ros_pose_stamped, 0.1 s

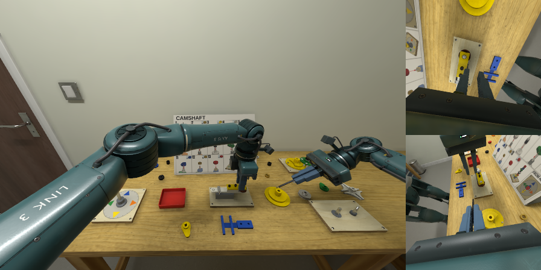R 460 -330 964, -1 82 -58, 100 0 -1, 4. L 471 -141 933, -1 0 -100, -100 0 1, 20. Base. Camera 121 -1 1312, 89 -1 -46, -1 -100 0
right_pose: {position: {x: 0.4601, y: -0.3299, z: 0.9643}, orientation: {x: -0.628, y: -0.628, z: -0.323, w: 0.328}}
right_gripper: {position: 0.0044}
left_pose: {position: {x: 0.4709, y: -0.1406, z: 0.9327}, orientation: {x: 0.708, y: -0.706, z: -0.003, w: 0.003}}
left_gripper: {position: 0.0200}
base: {forward: 0.0000, left: 0.0000, turn_left: 0.000}

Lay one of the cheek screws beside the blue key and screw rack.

right_pose: {position: {x: 0.4602, y: -0.3299, z: 0.9644}, orientation: {x: -0.627, y: -0.628, z: -0.324, w: 0.328}}
right_gripper: {position: 0.0004}
left_pose: {position: {x: 0.4917, y: -0.1363, z: 0.9271}, orientation: {x: 0.708, y: -0.706, z: -0.003, w: 0.001}}
base: {forward: -0.0002, left: 0.0000, turn_left: 0.000}
